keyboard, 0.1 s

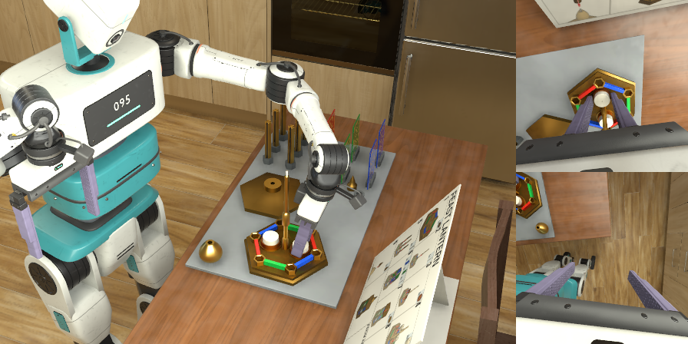R -360 830 917, 0 100 0, -57 0 -82, 128. L 90 1061 1119, -20 98 8, -38 0 -92, 44. Base. Camera 1997, -1 61 79, 100 1 0

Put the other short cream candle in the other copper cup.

L> z7
